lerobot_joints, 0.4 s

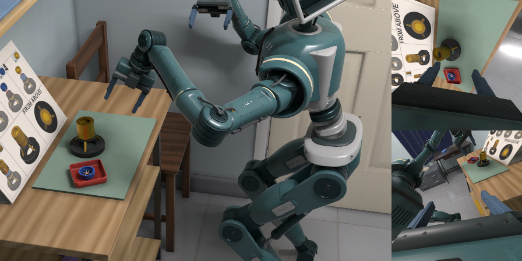R joints 47 31 -8 119 -69 92 -14, 362 -96 223, -8 92 -38, 99 4 -11, 110. L joints 105 71 -80 109 -99 98 -44, 469 381 171, 40 15 -90, -89 -15 -42, 76. Torso joints 258. Base. Camera -174 1726 1090, 25 -79 -56, -95 -31 2
{"right_j1.pos": 47.0, "right_j2.pos": 31.0, "right_j3.pos": -8.2, "right_j4.pos": 118.8, "right_j5.pos": -69.0, "right_j6.pos": 91.9, "right_j7.pos": -14.4, "right_grip.pos": 100, "left_j1.pos": 104.9, "left_j2.pos": 71.4, "left_j3.pos": -79.8, "left_j4.pos": 109.4, "left_j5.pos": -99.2, "left_j6.pos": 97.8, "left_j7.pos": -44.4, "left_grip.pos": 69, "t1.pos": 257.9, "forward.pos": 0.0, "left.pos": 0.0, "turn_left.pos": 0.0}

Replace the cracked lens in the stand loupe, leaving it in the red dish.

{"done": true}
